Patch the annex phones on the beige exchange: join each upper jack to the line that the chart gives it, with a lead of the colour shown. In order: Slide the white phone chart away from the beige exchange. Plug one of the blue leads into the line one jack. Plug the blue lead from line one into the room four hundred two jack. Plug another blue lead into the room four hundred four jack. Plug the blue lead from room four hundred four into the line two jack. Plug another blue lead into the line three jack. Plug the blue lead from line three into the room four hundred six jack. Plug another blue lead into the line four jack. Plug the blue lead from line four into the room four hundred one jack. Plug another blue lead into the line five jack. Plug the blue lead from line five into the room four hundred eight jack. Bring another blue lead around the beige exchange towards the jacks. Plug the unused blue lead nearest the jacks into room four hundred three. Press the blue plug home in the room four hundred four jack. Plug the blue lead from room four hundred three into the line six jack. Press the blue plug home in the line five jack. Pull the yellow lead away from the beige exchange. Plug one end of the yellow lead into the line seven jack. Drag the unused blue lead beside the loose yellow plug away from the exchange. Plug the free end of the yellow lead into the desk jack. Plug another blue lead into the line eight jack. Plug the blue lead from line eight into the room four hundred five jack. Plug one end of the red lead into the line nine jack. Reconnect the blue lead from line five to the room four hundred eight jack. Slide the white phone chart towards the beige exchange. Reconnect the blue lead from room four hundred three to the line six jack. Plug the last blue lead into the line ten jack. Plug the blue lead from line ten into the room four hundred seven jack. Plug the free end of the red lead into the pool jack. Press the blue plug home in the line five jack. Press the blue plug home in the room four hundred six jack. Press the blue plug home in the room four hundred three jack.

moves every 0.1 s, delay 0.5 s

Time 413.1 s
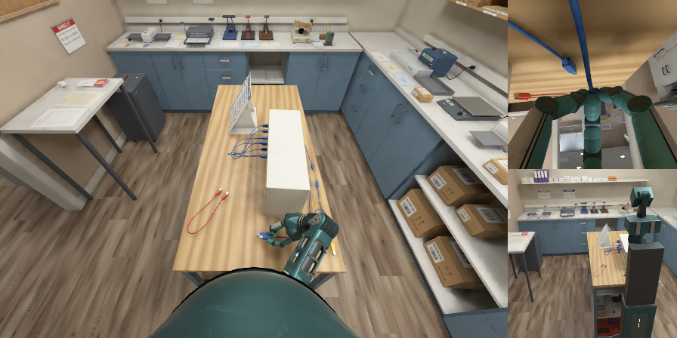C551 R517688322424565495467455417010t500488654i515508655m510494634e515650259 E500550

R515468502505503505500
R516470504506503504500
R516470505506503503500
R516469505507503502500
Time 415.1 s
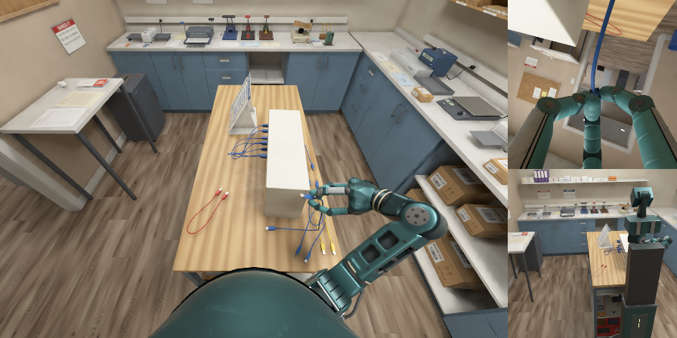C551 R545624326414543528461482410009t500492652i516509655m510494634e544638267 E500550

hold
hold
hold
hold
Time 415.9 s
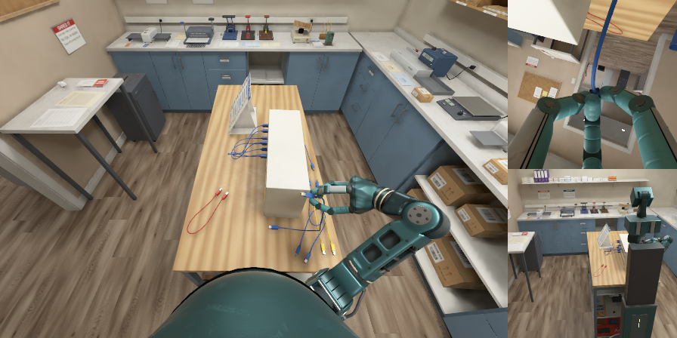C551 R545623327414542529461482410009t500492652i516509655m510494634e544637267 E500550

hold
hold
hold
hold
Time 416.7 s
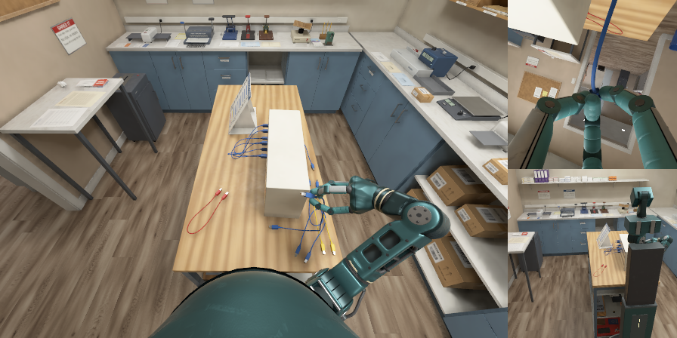C551 R545623327414542529461482410009t500492652i516509655m510494634e544637267 E500550

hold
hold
R504496500501501499500
R508492500502502499500
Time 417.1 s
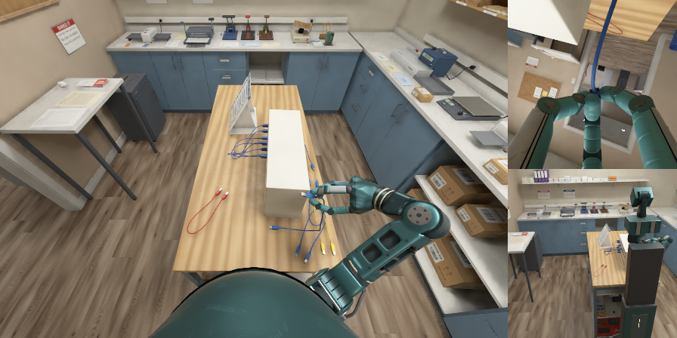C551 R545623327414542529461482410009t500492652i516509655m510494634e544637267 E500550

R514485498503504499500
R517481496504505499500
R518477496505505498500
R517476496505505498500
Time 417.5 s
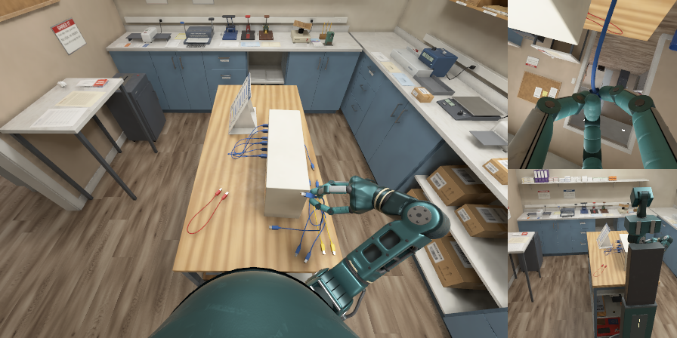C551 R545623327414542529461482410009t500492652i516509655m510494634e544637267 E500550

R515475496505505498500
R514475497505505499500
R512474498506504499500
R511473499506503499500
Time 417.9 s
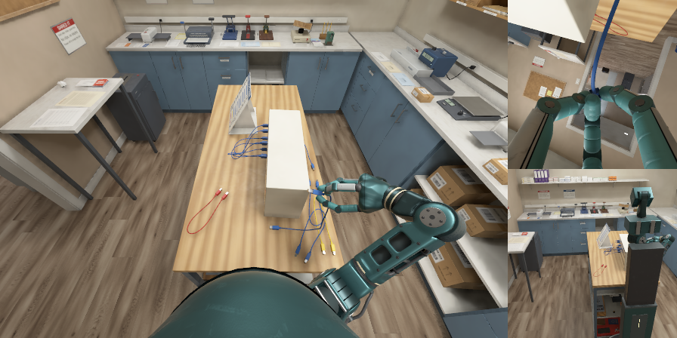C551 R550618326416542534457486411009t500492652i516509655m510494634e548635267 E500550

R508473499506503499500
R505473499506502500500
R502472500506501500500
R500472502506501500500
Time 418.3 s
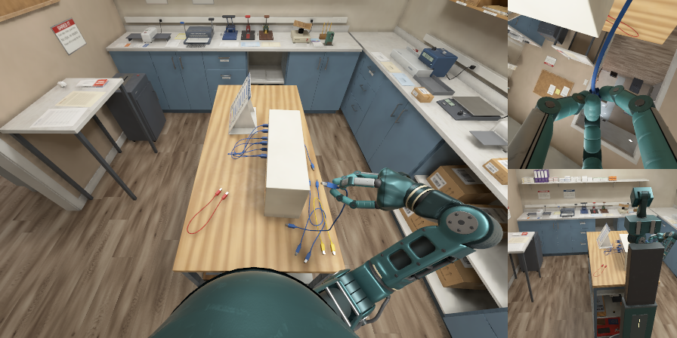C551 R557608325420542543450494414009t500492652i516509655m510494634e554631266 E500550

R499471502507501501500
R498472502507500502500
R497471501506499502500
R495471501506499502500
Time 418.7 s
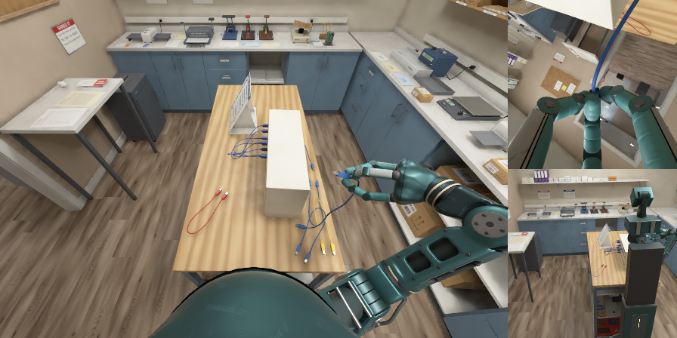C551 R560597325422539550447502416009t500492652i516509655m510494634e559627265 E500550

R491472502506498502500
R488475503506497503500
R485477504506496503500
R484479505505495503500
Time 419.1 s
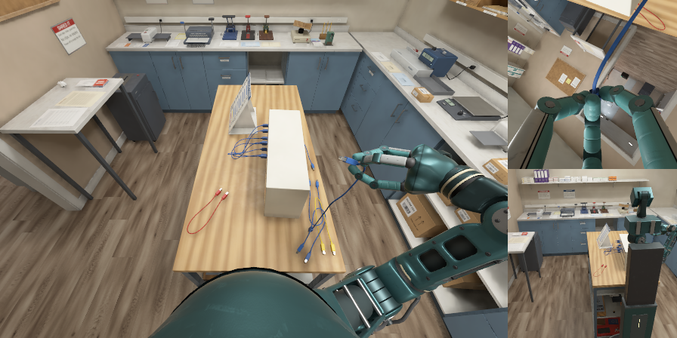C551 R560585326423533554446509417009t500492652i516509655m510494634e563623266 E500550

R487485504503496502500
R491490502502497502500
hold
hold
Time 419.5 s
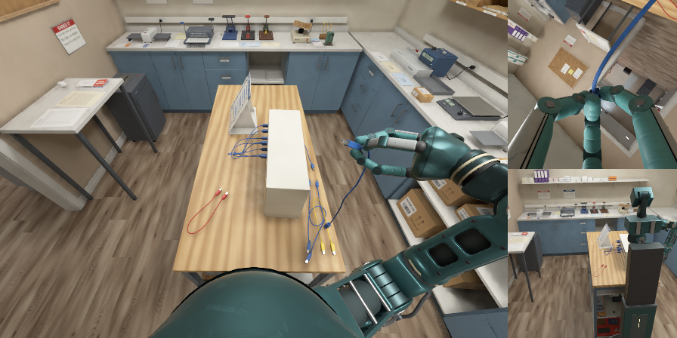C551 R557573326420526554448514416009t500492652i516509655m510494634e565619268 E500550

R500500500
hold
hold
hold
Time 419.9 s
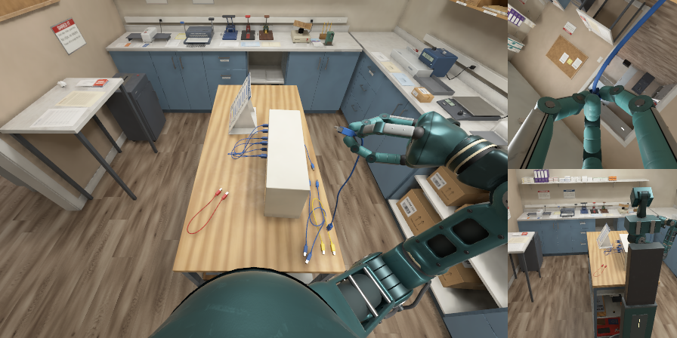C551 R552566328416521551452517414009t500492652i516509655m510494634e566617271 E500550

hold
hold
hold
hold
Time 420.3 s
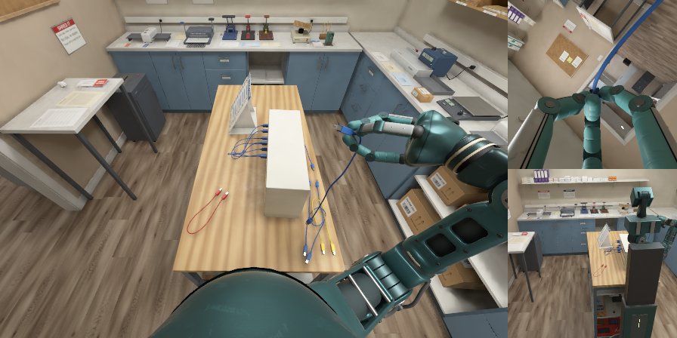C551 R551566328416520551452517414009t500492652i516509655m510494634e565617271 E500550

hold
hold
hold
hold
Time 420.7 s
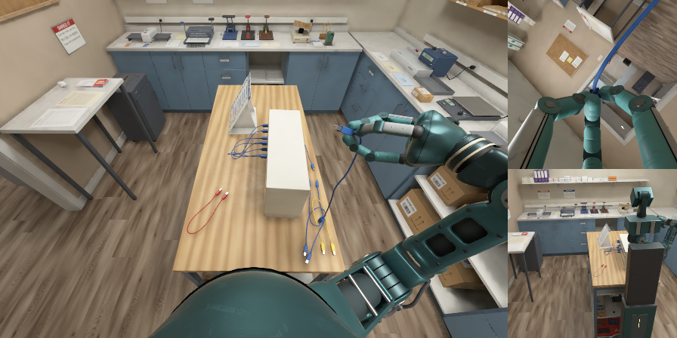C551 R551566328416520551452517414009t500492652i516509656m510494634e565617271 E500550

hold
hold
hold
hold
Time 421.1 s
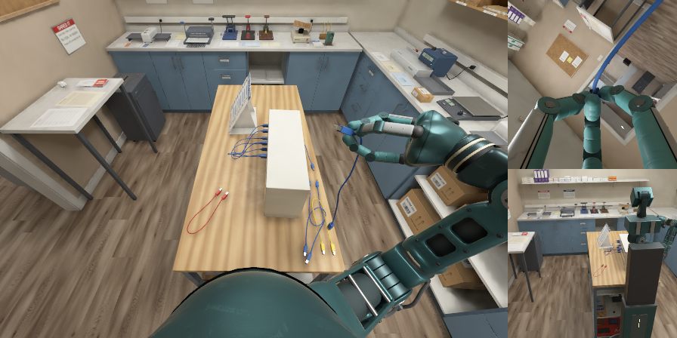C551 R551566328416520551452517414009t500492652i516510656m510494634e565617271 E500550

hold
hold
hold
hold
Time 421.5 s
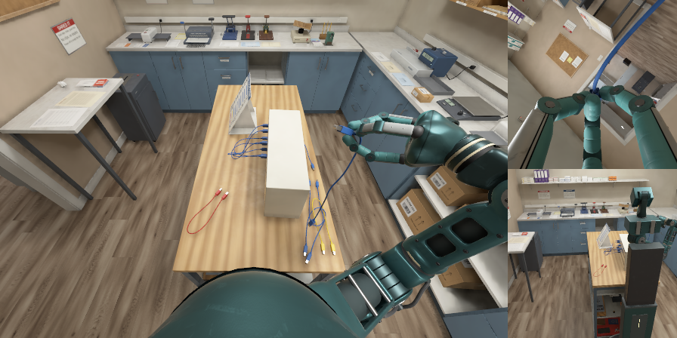C551 R551566328416520551452517414009t500492652i516510656m510494634e565617271 E500550

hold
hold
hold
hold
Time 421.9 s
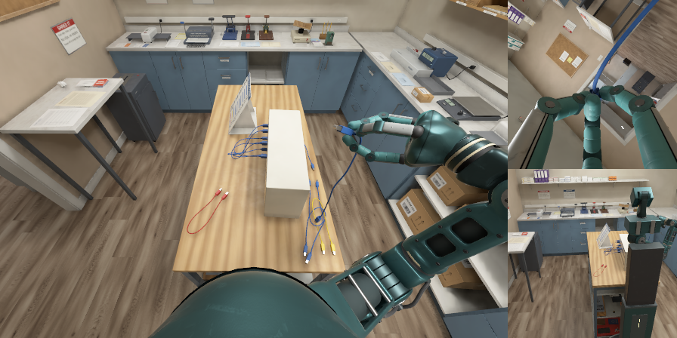C551 R551566328416520551452517414009t500492652i517510656m510494634e565617271 E500550

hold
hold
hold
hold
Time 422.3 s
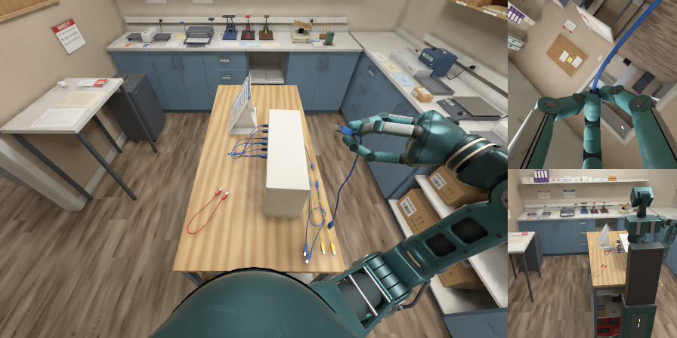C551 R551566328416520551452517414009t500492652i517510656m510494634e565617271 E500550

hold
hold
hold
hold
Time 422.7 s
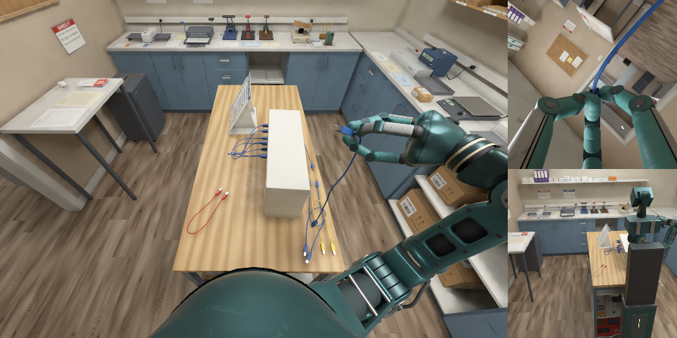C551 R551566328416520551452517414009t500492652i517510656m510494634e565617271 E500550

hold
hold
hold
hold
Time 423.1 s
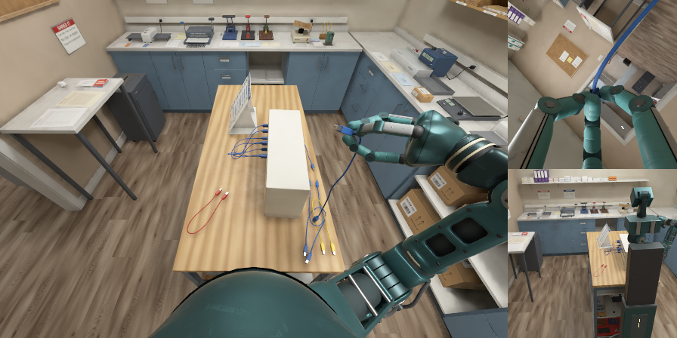C551 R551566328416520551452517414009t500492652i517510656m510494634e565617271 E500550

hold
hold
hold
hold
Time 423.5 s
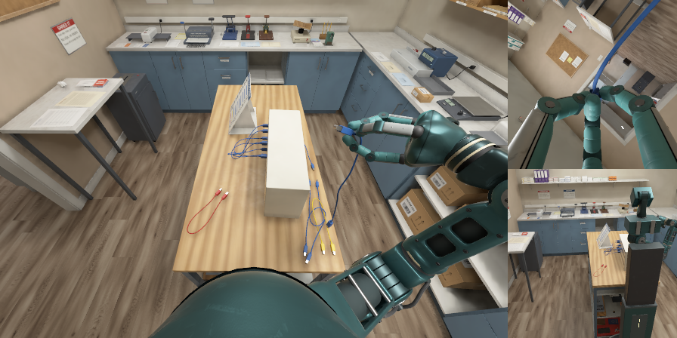C551 R551566328416520551452517414009t500492652i517510656m510494634e565617271 E500550

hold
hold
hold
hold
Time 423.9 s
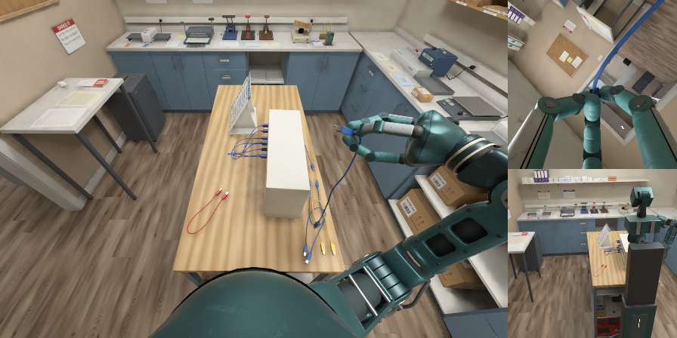C551 R551566328416520551452517414009t500492652i517510656m510494634e565617271 E500550

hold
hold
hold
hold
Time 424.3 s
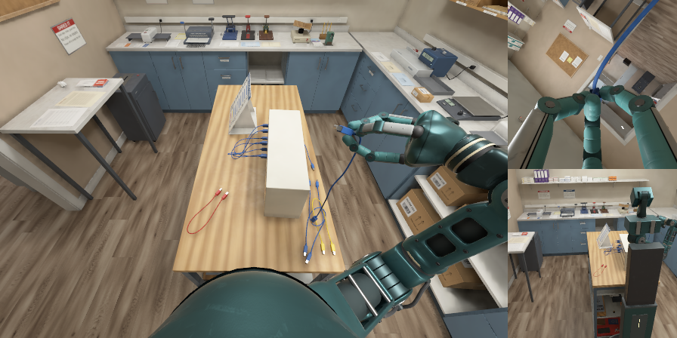C551 R551566328416520551452517414009t500492652i517510656m510494634e565617271 E500550

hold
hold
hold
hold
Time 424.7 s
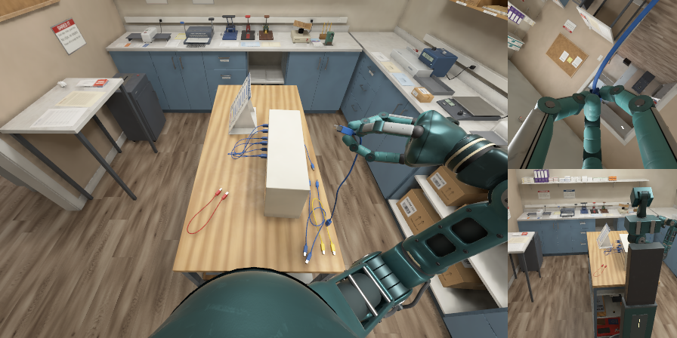C551 R551566328416520551452517414009t500492652i517510656m510494634e565617271 E500550

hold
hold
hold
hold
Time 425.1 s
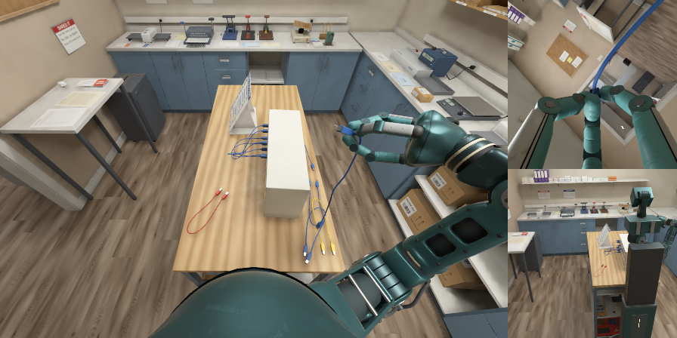C551 R551566328416520551452517414009t500492652i517510656m510494634e565617271 E500550

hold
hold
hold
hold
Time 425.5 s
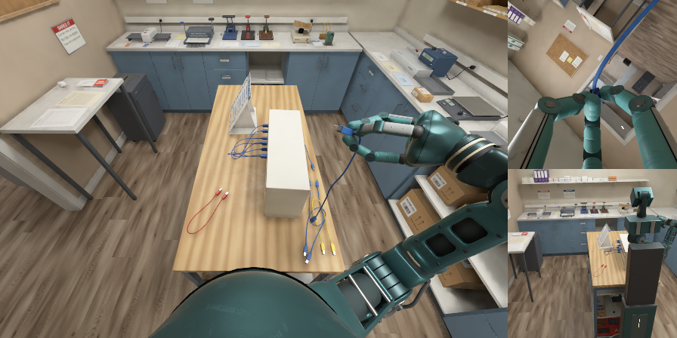C551 R551566328416520551452517414009t500492652i517510656m510494634e565617271 E500550

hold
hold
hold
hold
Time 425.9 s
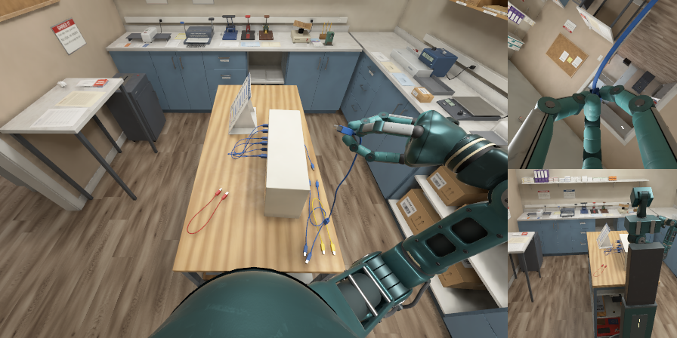C551 R551566328416520551452517414009t500492652i517510656m510494634e565617271 E500550

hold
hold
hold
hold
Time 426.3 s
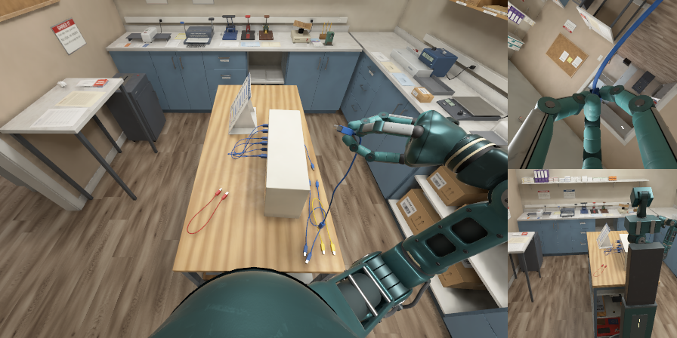C551 R551566328416520551452517414009t500492652i517510656m510494634e565617271 E500550

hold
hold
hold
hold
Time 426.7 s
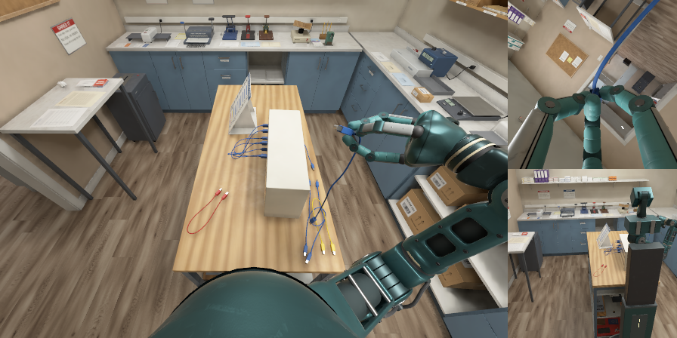C551 R551566328416520551452517414009t500492652i517510656m510494634e565617271 E500550

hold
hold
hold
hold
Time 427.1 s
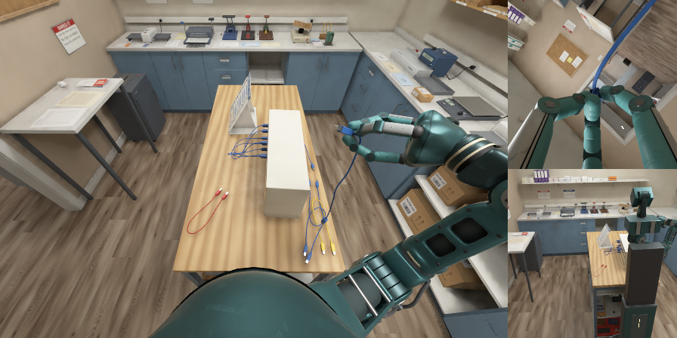C551 R551566328416520551452517414009t500492652i517510656m510494634e565617271 E500550

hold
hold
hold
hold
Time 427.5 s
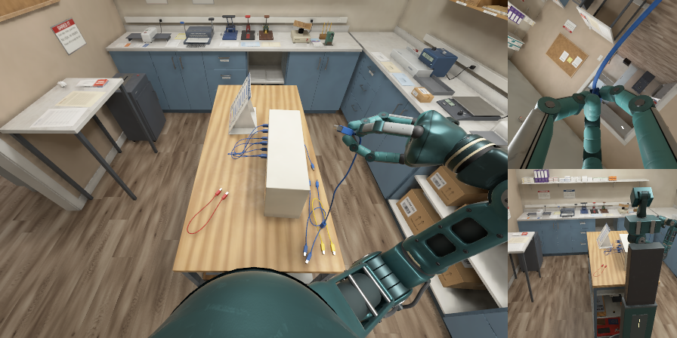C551 R551566328416520551452517414009t500492652i517510656m510494634e565617271 E500550

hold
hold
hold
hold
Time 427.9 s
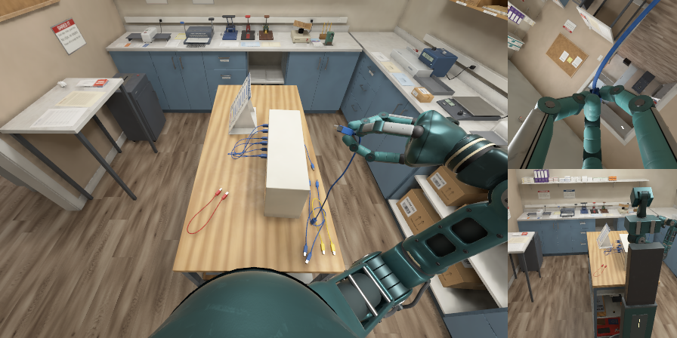C551 R551566328416520551452517414009t500492652i517510656m510494634e565617271 E500550

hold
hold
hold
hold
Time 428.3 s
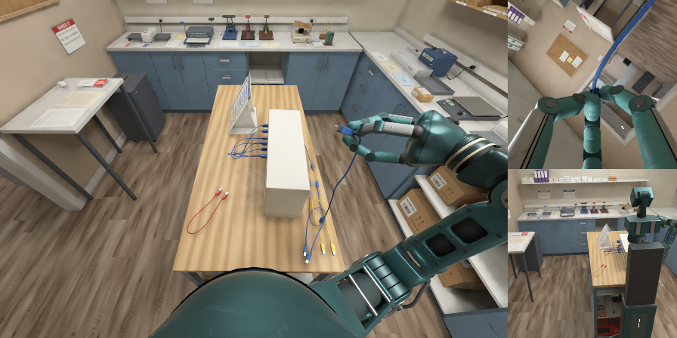C551 R551566328416520551452517414009t500492652i517510656m510494634e565617271 E500550

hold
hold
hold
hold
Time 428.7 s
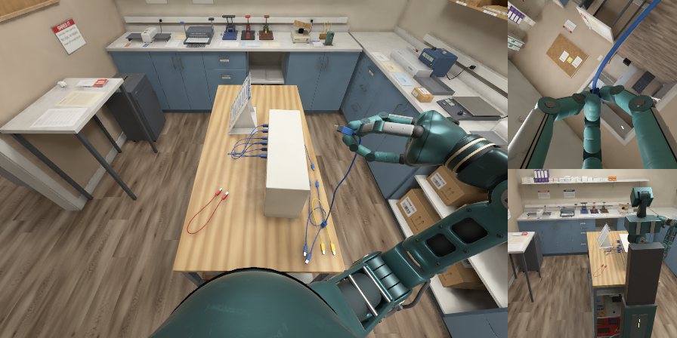C551 R551566328416520551452517414009t500492652i517510656m510494634e565617271 E500550

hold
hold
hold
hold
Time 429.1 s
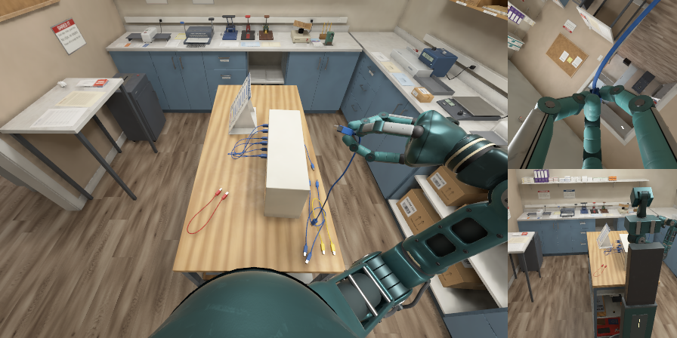C551 R551566328416520551452517414009t500492652i517510656m510494634e565617271 E500550

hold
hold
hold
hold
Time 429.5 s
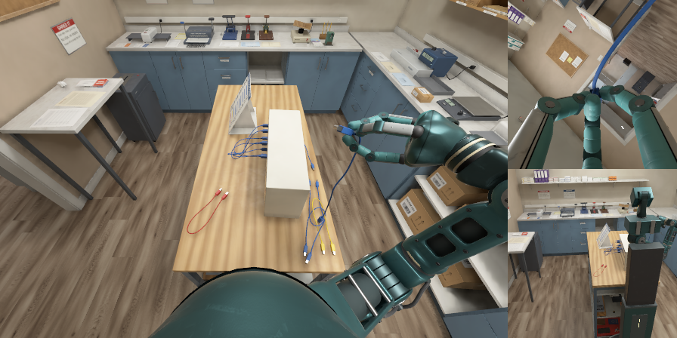C551 R551566328416520551452517414009t500492652i517510656m510494634e565617271 E500550

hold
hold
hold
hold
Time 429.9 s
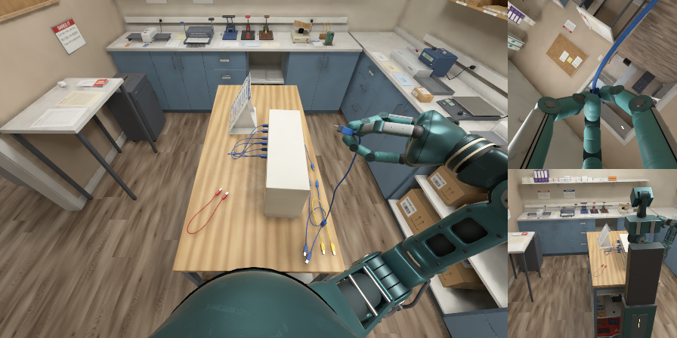C551 R551566328416520551452517414009t500492652i517510656m510494634e565617271 E500550

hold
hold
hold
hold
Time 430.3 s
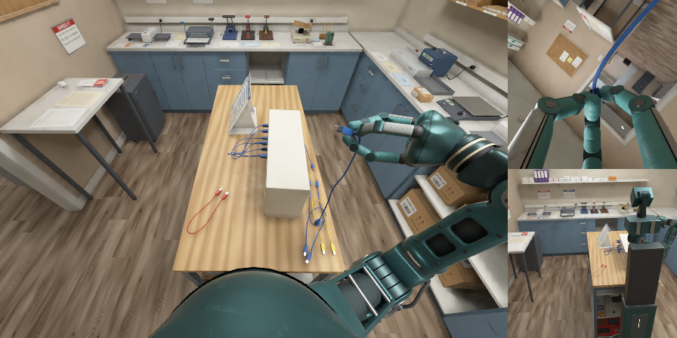C551 R551566328416520551452517414009t500492652i517510656m510494634e565617271 E500550

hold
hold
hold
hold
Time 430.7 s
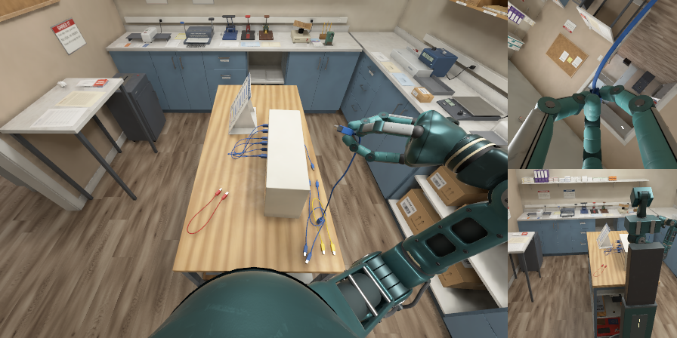C551 R551566328416520551452517414009t500492652i517510656m510494634e565617271 E500550

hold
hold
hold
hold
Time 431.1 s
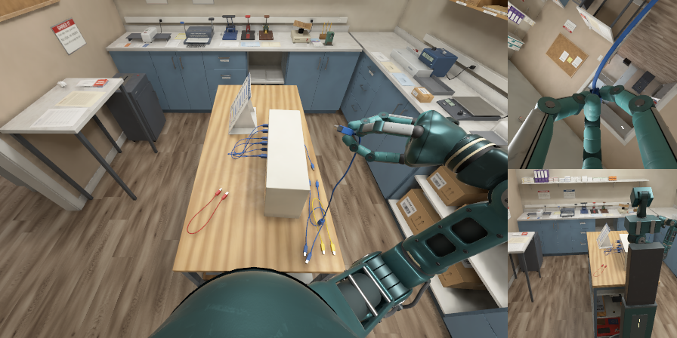C551 R551566328416520551452517414009t500492652i517510656m510494634e565617271 E500550

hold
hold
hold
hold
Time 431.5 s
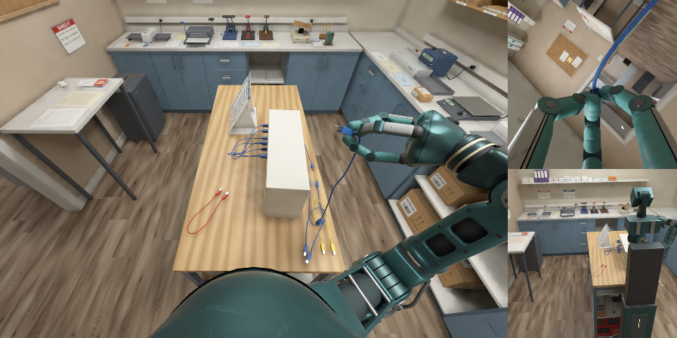C551 R551566328416520551452517414009t500492652i517510656m510494634e565617271 E500550

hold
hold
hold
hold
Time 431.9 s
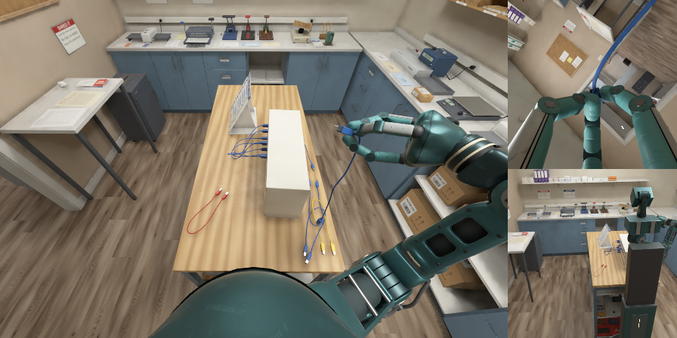C551 R551566328416520551452517414009t500492652i517510656m510494634e565617271 E500550

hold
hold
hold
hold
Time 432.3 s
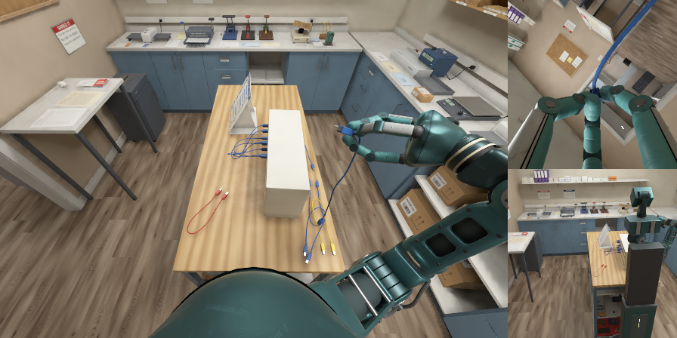C551 R551566328416520551452517414009t500492652i517510656m510494634e565617271 E500550

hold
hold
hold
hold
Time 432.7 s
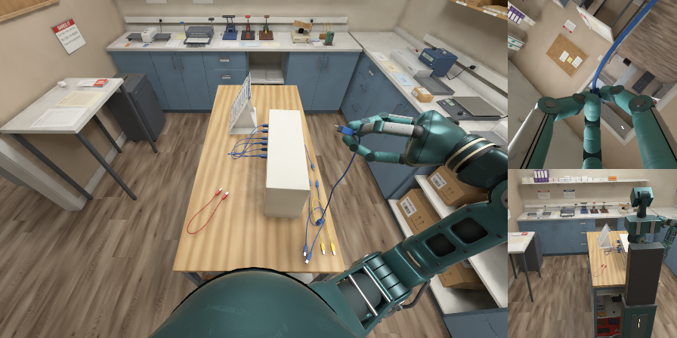C551 R551566328416520551452517414009t500492652i517510656m510494634e565617271 E500550

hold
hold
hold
R498501505502501503500
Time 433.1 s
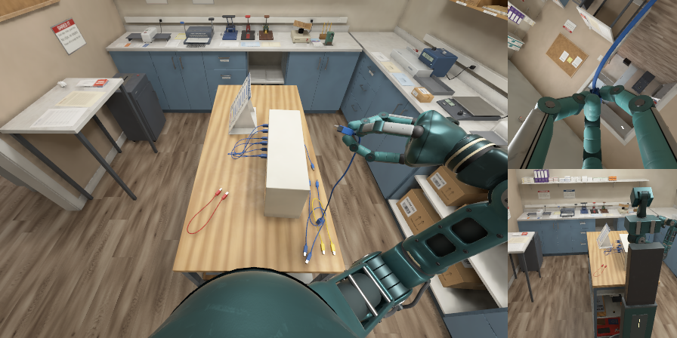C551 R551566328416520551452517414009t500492652i517510656m510494634e565617271 E500550

R495501510505503506500
R492502515508505510500
R490501517510506513500
R489501516511506515500
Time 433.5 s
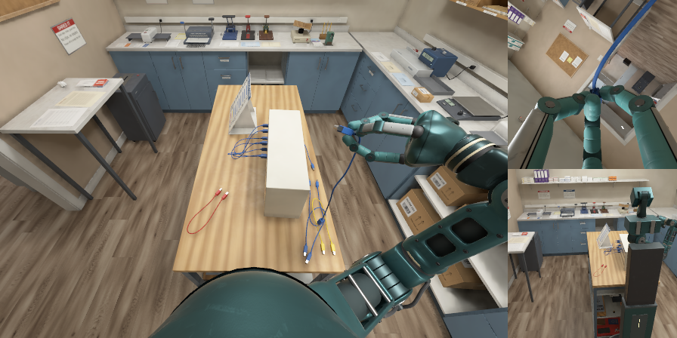C551 R551566328416520551452517414009t500492652i517510656m510494634e565617271 E500550

R489501514511507515500
R490501511510508515500
R491501509510508515500
R492501506510507515500
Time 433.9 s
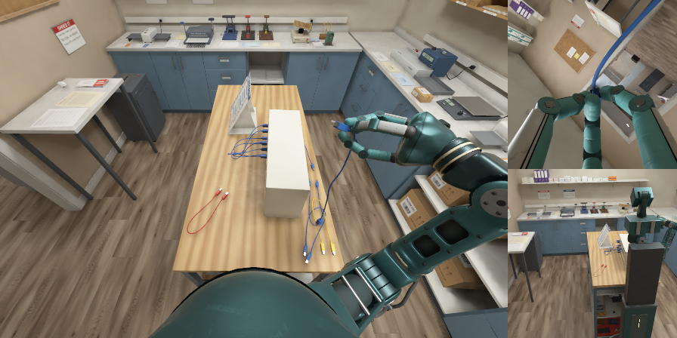C551 R550566331417510555448518417009t500492652i517510656m510494634e561622271 E500550

R492501503510508515500
R491501500510508515500
R490501497510508515500
R488502494511507515500
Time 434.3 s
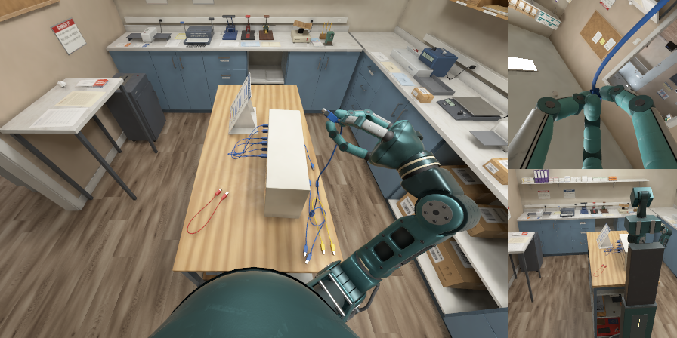C551 R546566337423485562436517425009t500492652i517510656m510494634e548633270 E500550

R486503491511507515500
R482504488510507516500
R478505486509505515500
R474507490507502514500
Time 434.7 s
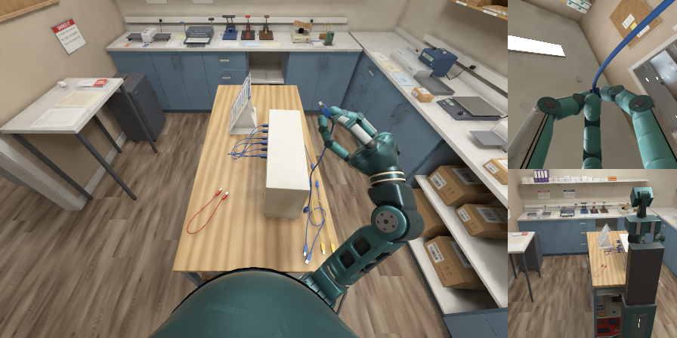C551 R543565339436460566425512435009t500492652i517510656m510494634e534643265 E500550

R472510496504499512500
R473511505500496510500
R476512512496495509500
R477513516495495509500
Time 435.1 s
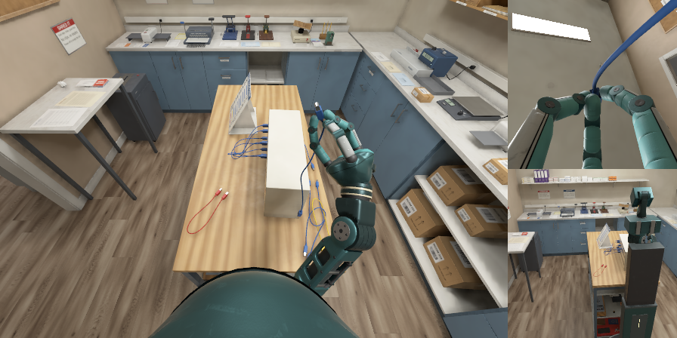C551 R538566336455439565417503445009t500492652i517510656m510494634e517650257 E500550

R476513515496495510500
R473510511498495511500
R470504506500495511500
R469498501502494510500
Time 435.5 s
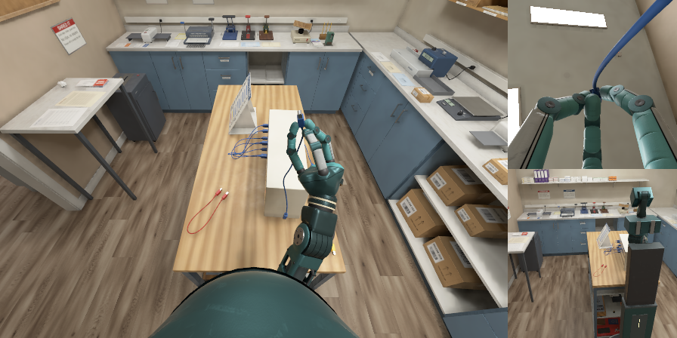C551 R527569334467428561417491445009t500492652i517510656m510494634e505653246 E500550

R469495499504493509500
R469496499503493508500
R469499502501493508500
R470504506497495510500
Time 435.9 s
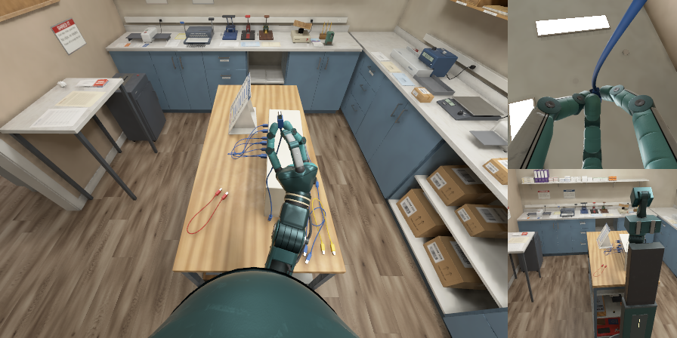C551 R517574339473427563424477440009t500492652i517510656m510494634e503653242 E500550

R474509509493498512500
R481512507491501514500
R488513503491504516500
R496512499493506517500
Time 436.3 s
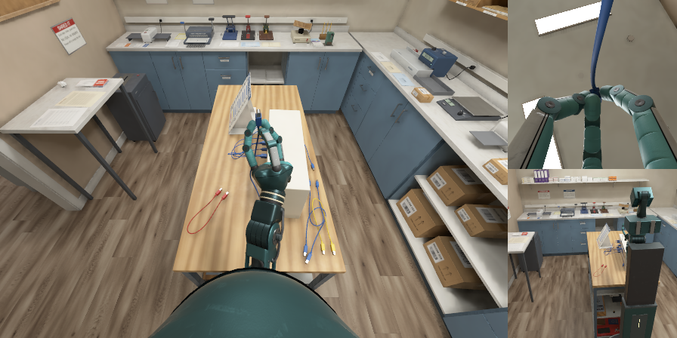C551 R504573339477422558433469432009t500492652i517510656m510494634e502653241 E500550

R502511496494507517500
R507510494496507517500
R509509492498508518500
R512507492500507518500
